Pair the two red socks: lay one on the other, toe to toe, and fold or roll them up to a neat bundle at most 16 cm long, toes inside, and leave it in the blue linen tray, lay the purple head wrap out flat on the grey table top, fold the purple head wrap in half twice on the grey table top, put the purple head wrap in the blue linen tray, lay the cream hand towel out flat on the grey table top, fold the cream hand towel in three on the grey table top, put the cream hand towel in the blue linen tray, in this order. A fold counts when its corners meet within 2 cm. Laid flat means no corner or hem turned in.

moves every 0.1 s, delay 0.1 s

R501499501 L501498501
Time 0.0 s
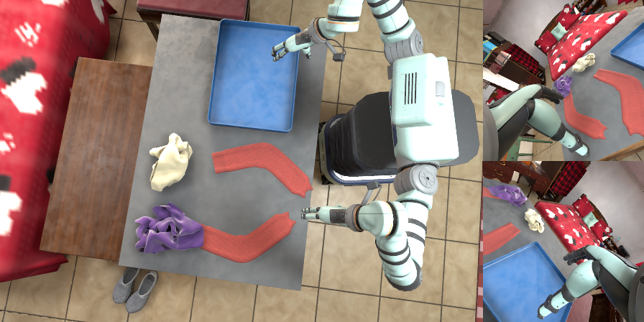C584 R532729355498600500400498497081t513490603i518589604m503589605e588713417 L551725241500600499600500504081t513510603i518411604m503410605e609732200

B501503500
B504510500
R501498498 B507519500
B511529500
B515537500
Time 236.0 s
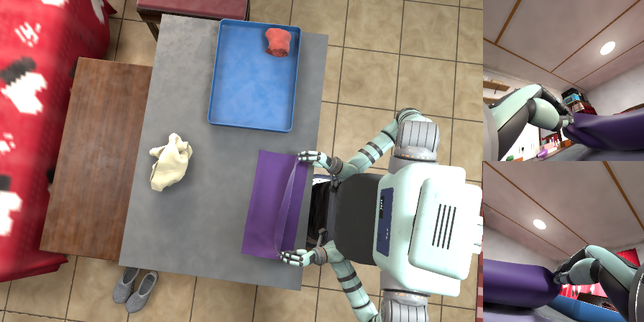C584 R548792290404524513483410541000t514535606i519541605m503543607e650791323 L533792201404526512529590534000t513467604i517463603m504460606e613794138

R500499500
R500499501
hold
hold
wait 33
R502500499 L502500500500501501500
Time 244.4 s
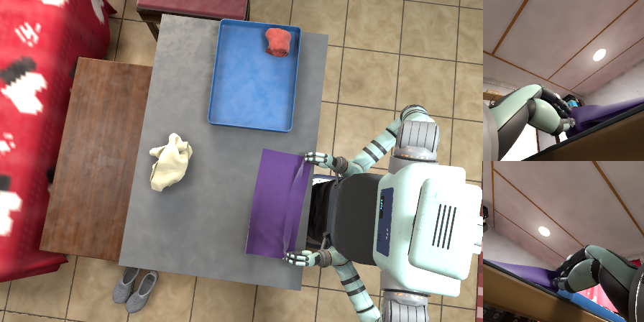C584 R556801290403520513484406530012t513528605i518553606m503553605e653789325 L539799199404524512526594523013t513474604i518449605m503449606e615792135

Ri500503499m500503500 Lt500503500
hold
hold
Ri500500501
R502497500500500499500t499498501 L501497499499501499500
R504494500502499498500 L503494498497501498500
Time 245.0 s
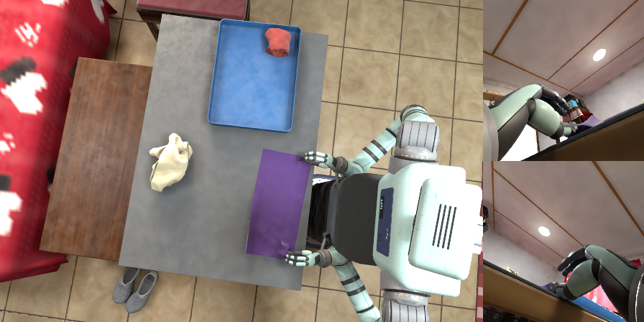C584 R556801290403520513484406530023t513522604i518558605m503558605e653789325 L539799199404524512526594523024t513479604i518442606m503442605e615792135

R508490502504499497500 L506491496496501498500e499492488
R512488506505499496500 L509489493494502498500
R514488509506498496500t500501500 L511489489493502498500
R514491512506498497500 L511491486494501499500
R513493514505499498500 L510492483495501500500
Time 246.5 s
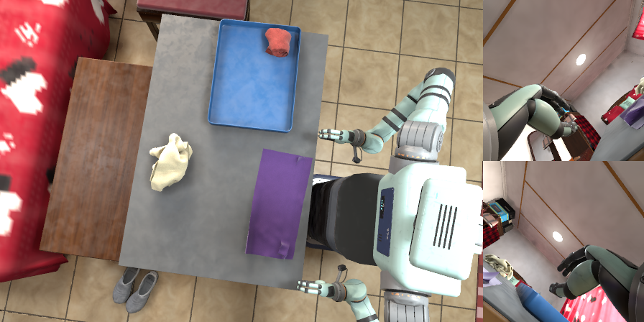C584 R568789310405530512471405506024t512521605i518558606m503558605e661760349 L548789177407534512534594496024t513479604i518442606m503442605e617764108

hold
hold
L501498500
hold
L500499500 B496500500
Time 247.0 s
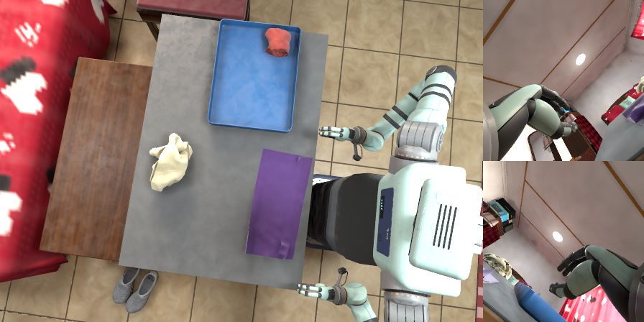C584 R568789311405530512471404506024t512521605i518558606m503558605e661759349 L548788175407534512534594495024t513479604i518442606m503442605e617762107

B485500500
B470500500
B460500500
B460500500
B468500500
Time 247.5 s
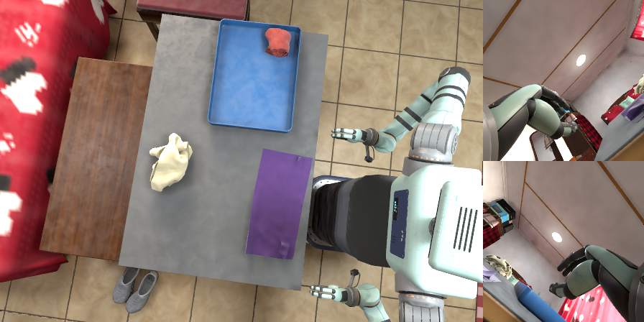C584 R582789309405529512471404506024t512521605i518558606m503558605e673759348 L562788174407534512534594495024t513479604i518442606m503442605e629762106

B483500500
hold
hold
hold
hold
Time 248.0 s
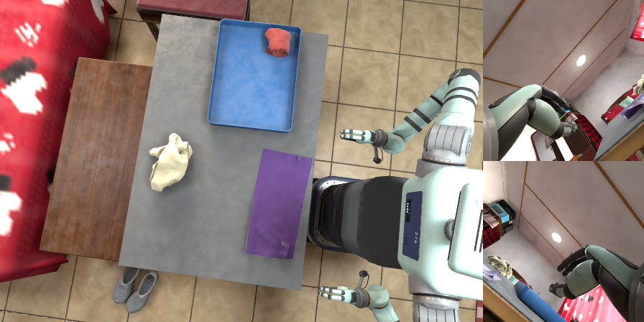C584 R587789309405530512470405506024t512521605i518558606m503558605e681759347 L567788173407535512534594495024t513479604i518442606m503442605e637762105

hold
hold
hold
hold
R499497500 L499497500e506500501
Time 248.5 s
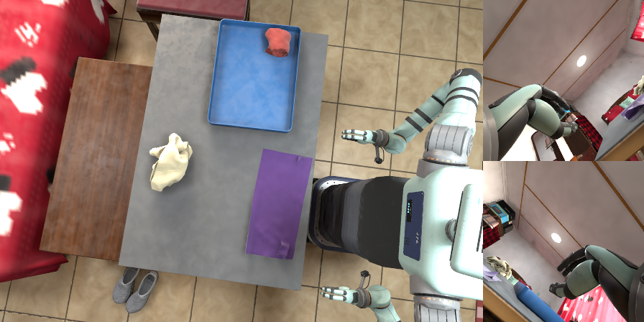C584 R588789309405530512471404506024t512521605i518558606m503558605e681759347 L568788173407534512534594495024t513479604i518442606m503442605e637762105

R501490500e511495492 L501490500e521497506
R502482500500500501500e518490486 L502482500500500501500e532491510
R502477500e517485486 L502476499e533487512
R501476500e514484489 L502476499e530486512
R500480500e511485490 L500480500e525488511
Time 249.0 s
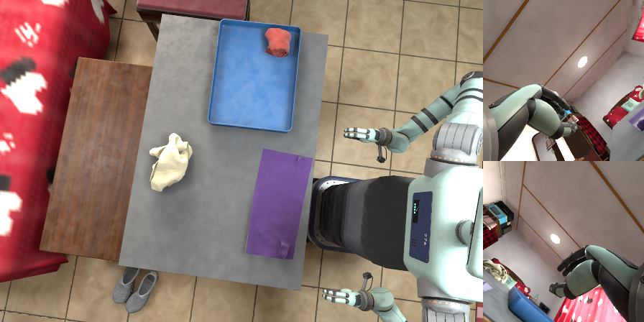C584 R588781309405529512472404506024t512521605i518558606m503558605e687755343 L568780173406533512533594495024t513479604i518442606m503442605e649758108

R499487500500500499500e509489491 L499487501500500499500e519492511
Le514498509
L499500500
hold
hold
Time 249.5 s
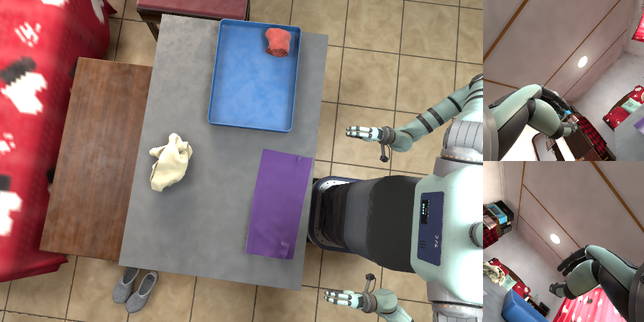C584 R588776309405529512471404506024t512521605i518558606m503558605e690750339 L568776173407534512534594495024t513479604i518442606m503442605e658755113

hold
R493505498500500498500t500497500i500503500m500503500 L493504503500500498500t500503500i500497500m500497500
R484512497499500495500t500496500i500504500m500504500 L484510508500500496500t500504501i500496500m500496500
R474518496499500492500 L477516512499500494500
R468521494499500489500 L472519515498499491500t500502500
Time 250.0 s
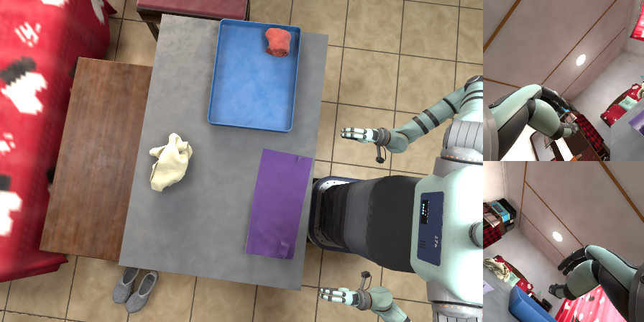C584 R583781308407534512466406506030t512518605i518561606m503561605e688754338 L563779175408537512537593495030t513482605i518439606m503439605e655759115

R467518492499500487500 L470517518498499488500
R469514491498500485500 L471512520498500486500
R472509490497500484500 L475508521498501485500
R476504489498499483500 L479504521498500484500e478516512
R479501489498499483500 L482501519498500484500
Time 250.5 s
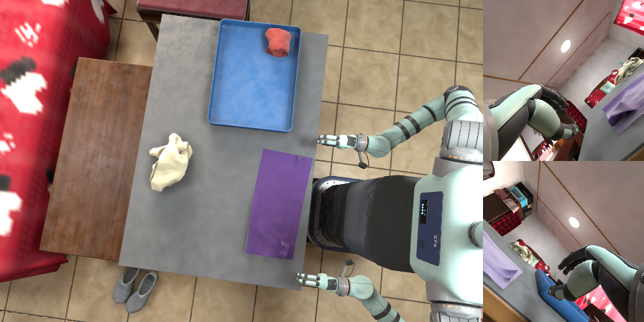C584 R566791303419557511443418509032t512517605i518562606m503562605e678766334 L548788186419558509558581493032t513483604i518438606m503438605e646772124

R481500489497500484500 L484500518498501484500
R484500490497500484500 L486500517498501483500
R486500491498499484500 L487500515498500483500
R487500493498499484500 L488500513498500483500
R488500494497500483500 L489500512498500483500
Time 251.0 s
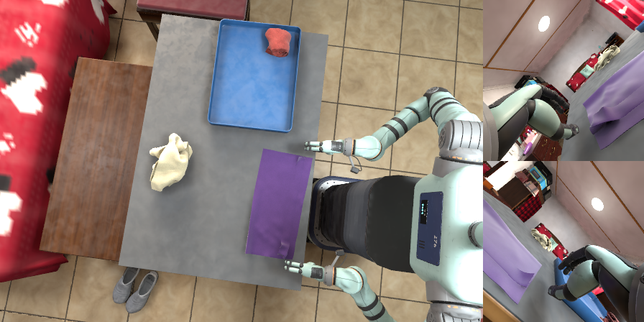C584 R557793297440579508421439512032t512517605i518562606m503562605e664772335 L539790195441581506580559490032t513483604i518438606m503438605e630778130

R489499495497500483500 L490500511498500484500e470506515
R490499495498500484500 L490500510498501484500
R491499495498500484500e468505498 L491499508498500484500
R491498495497500483500 L492499507498500483500
R492498495497500484500 L492499507498500483500
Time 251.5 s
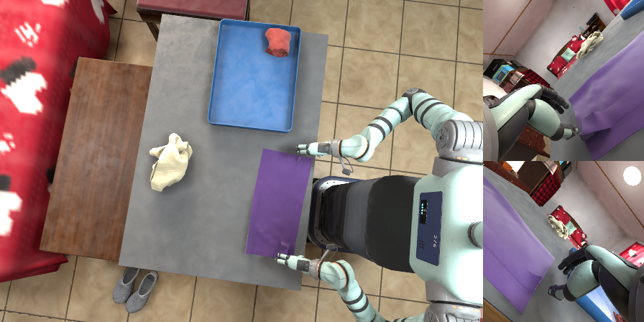C584 R552795295467594504407467514032t512517605i518562606m503562605e647775335 L533792200469595503594531488032t513483604i518438606m503438605e615782139

R493499496498500484500 L493500507498500484500
R495500497498500484500 L494500506498500484500
R496501497498500484500 L494501505497500484500
R497502498498500484500e474501492 L495503504497500484500
R498503498497500484500 L496504503498500485500
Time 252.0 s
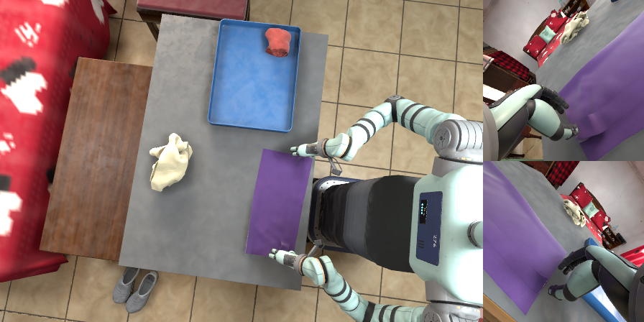C584 R550797293498600500401498514032t512517605i518562606m503562605e632778330 L530793204500600499599500487032t513483604i518438606m503438605e603784154

R499505498497500485500 L497505503498500486500
R501506498498500486500 L498506502498500487500e486496516
R501504498499500490500 L499505501499500490500
R501502499500500494500 L500503500499500493500
R501501500500500497500
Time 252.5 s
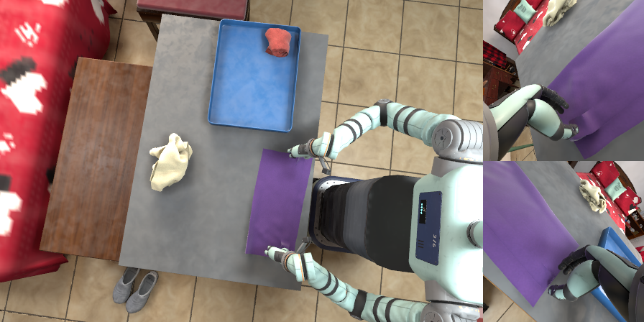C584 R550800292522597497403522514032t512517605i518562606m503562605e622778326 L529797205524597496596476487032t513483604i518438606m503438605e595783163

hold
hold
R501498499
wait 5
R502501499 L501501500
R502503499 L501503500
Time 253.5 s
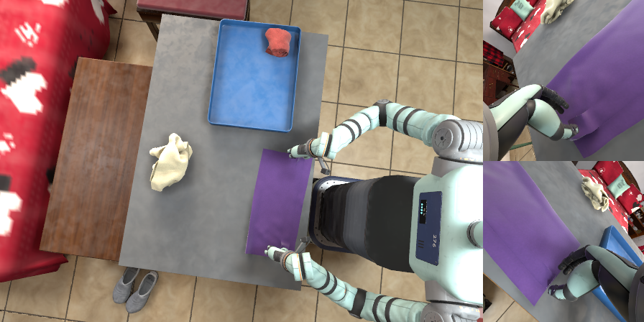C584 R551801292524597497404524514032t512517605i518562606m503562605e621778326 L529798205525597496596474487032t513483604i518438606m503438605e595782165

R502504500 L501505499
R502505500500500499500 L502506499
R503505499 L505505500
R505504498 L507503500
R507501498 L508501499
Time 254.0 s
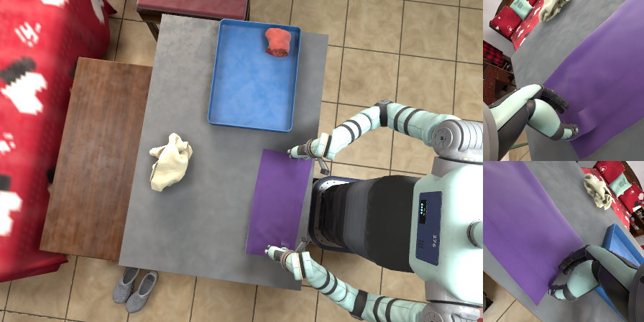C584 R551804292525597497404525514032t512517605i518562606m503562605e623778326 L529801205525597496596474487032t513483604i518438606m503438605e596783163

R507499498 L509499499
R508499498 L509498499
R508499498 L509498498
R507498498 L508498498
R506497497 L507497499
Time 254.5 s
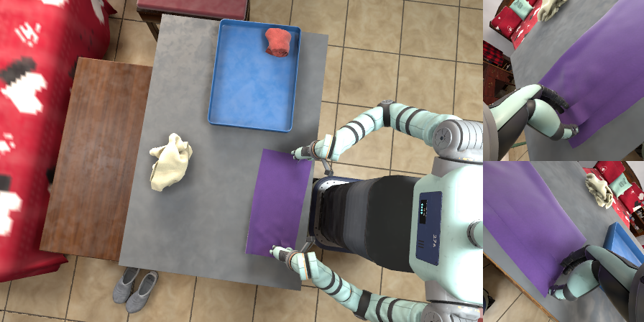C584 R555805291524597497404525514032t512517605i518562606m503562605e626779326 L534801204525597496596474487032t513483604i518438606m503438605e600784163

R504497498 L506497499
R503498499 L504498499
hold
hold
hold
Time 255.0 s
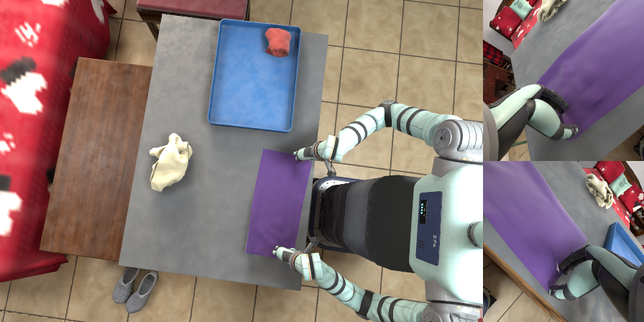C584 R557804290525597497404525514032t512517605i518562606m503562605e627779326 L536801204525597496596474487032t513483604i518438606m503438605e602785163

R500498497t500507500i500494500m500495500 L500496500501500501500
R499497494500501501500 L498494500501500502500
R498497493t500507500i500493500 L497492501500500503500
R498497494t500506500i500493500m500495500 L496489503501500504500
R500497496t500505499i500493499m500495500 L497489505501500504500
Rt500505499i500493499m500495500 L498490505500500503500
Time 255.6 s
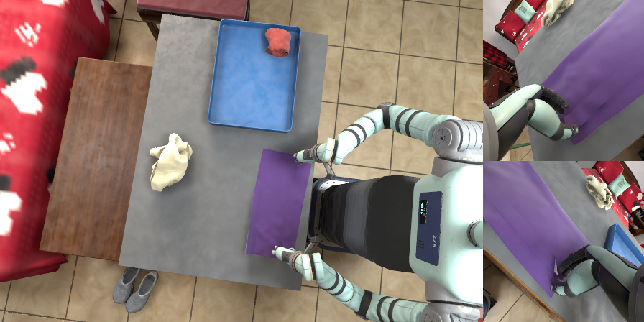C584 R556804288524597496404524515018t512525605i518554606m503557605e625780324 L534798205521598497597479487032t513483604i518438606m503438605e600785163

R501498499t500505500i500494500m500495500 L498492504500500503500
Rt500503500m500495500 L499495503
Rt500503500i500495500m500495500
Rt500504500i500494499m500495500 L501498500
Rt500504500i500494499m500495500
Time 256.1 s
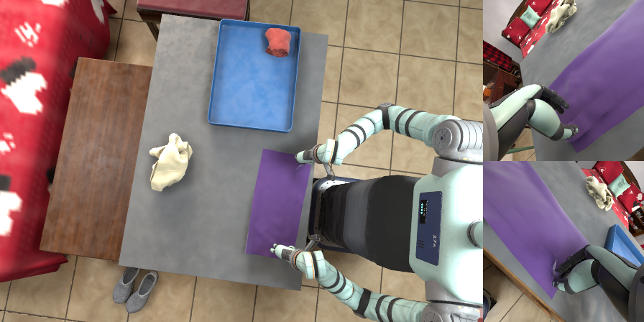C584 R556803287524597497404524514005t513530604i518546606m503549605e625780324 L533795207517598497598483487032t513483604i518438606m503438605e599784164

Rt500504500i500495499m500495500
Rt500505500i500495499m500495500
Rt500506500m500495500
Rt500507500m500495500
Rt501507499m500499500
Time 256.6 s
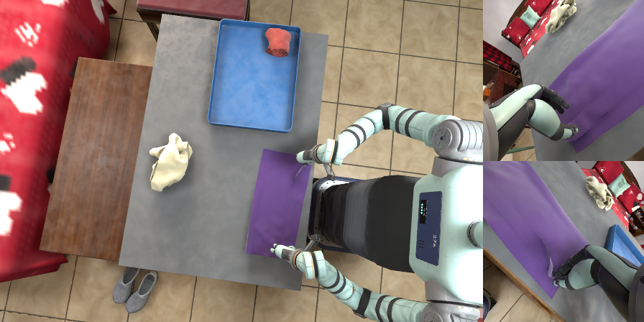C584 R556803287524597497404524514000t512533606i519542605m503542606e625780324 L533795207517598497598483487032t513483604i518438606m503438605e599784164

Rt502510497i498493497m501498498
Rt502515495i498491496m501495497
Rt502516495i498490496m501494498
hold
Rm500495498
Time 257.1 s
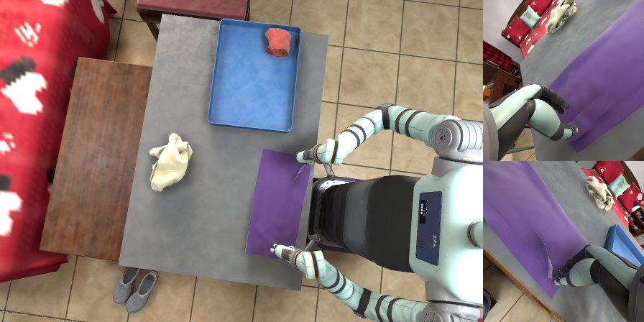C584 R556803287524597497404524514000t511535606i518539604m504540605e625780324 L533795207517598497598483487032t513483604i518438606m503438605e599784164

hold
hold
hold
hold
hold
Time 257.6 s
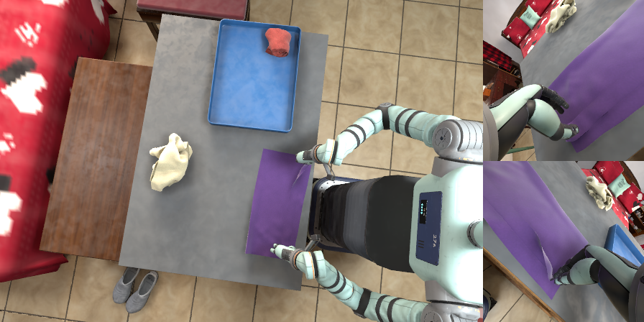C584 R556803287524597497404524514000t511536605i517539605m503539606e625780324 L533795207517598497598482487032t513483604i518438606m503438605e599784164

hold
R501497500501500504500
R502495501502499508500
R503494501502499512500
R504494501502500516500
R504494501502500517500
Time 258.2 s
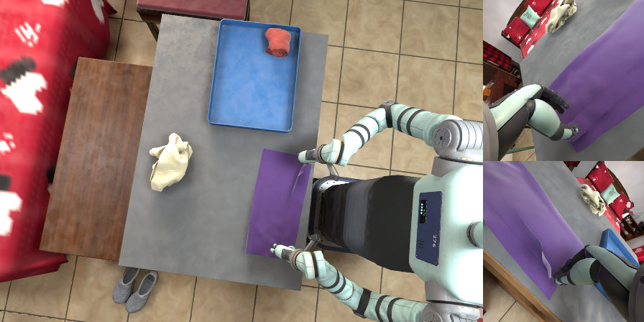C584 R556802288513599499402513514000t511536605i517539605m503539606e629780326 L533795207517598497598482487032t513483604i518438606m503438605e599784164

R504494501502500517500
R504494501502500517500
R504495501503500517500
R504496501503500516500
R505496501502500516500
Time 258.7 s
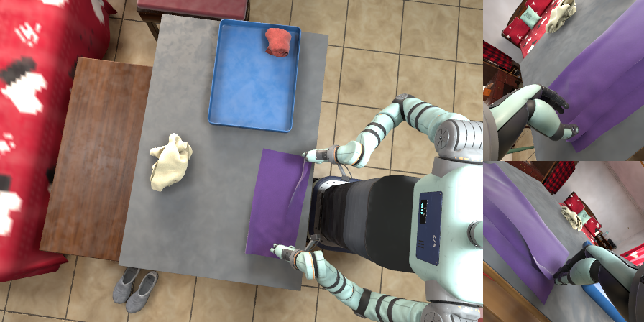C584 R556799289480598503403480514000t511536605i517539604m503539606e641778331 L533795207517598497598482487032t513483604i518438606m503438605e599784164

R505496501502500517500e520493509
R505496501502500517500
R505497501502500516500
R504497501502500514500
R503498501502500511500
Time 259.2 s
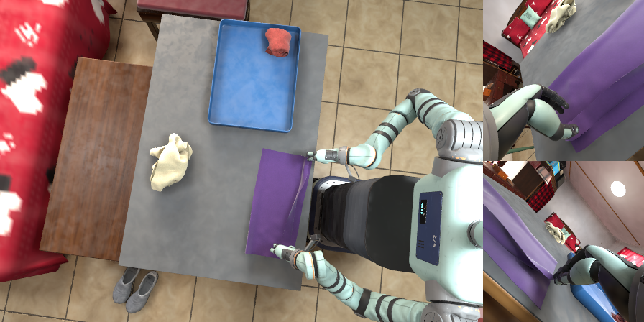C584 R557796290452587507414451513000t511536605i517539604m503539606e653775335 L533795207517598497598482487032t513483604i518438606m503438605e599784164

R502498501501500508500
R502499500
hold
hold
hold
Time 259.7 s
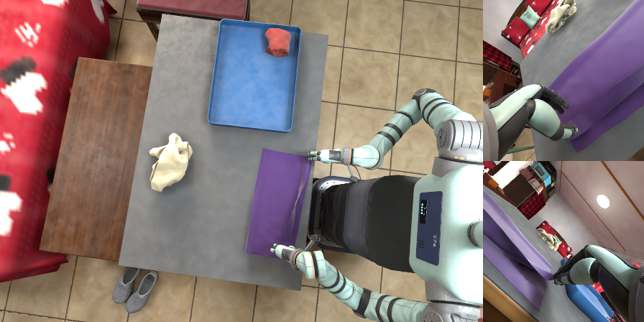C584 R557796290442581508420441512000t511536605i517539604m503539606e657774335 L533795207517598497598483487032t513483604i518438606m503438605e599784164

hold
hold
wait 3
L501498504500500499500e496498499
L502498509500500498500e492496501
L503497514500500498500e489496503
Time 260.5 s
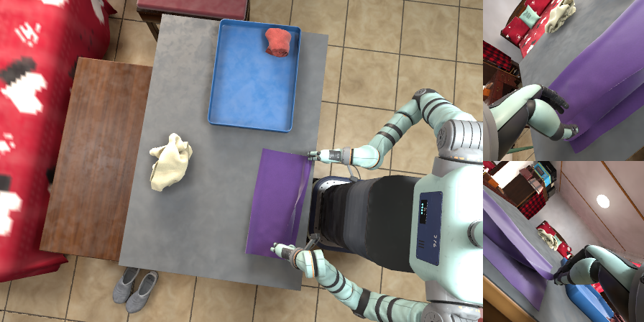C584 R557796290442581508420441512000t511536605i517539604m503539606e657774335 L533795208518598497597481487032t513483604i518438606m503438605e598784164

L503496517500500497500e486495505
R500498500 L503497518500500496500e485493505
L503497519500500497500e485492505
L504497518500500498500e486492504
R501499499 L504498518500500498500e486493503
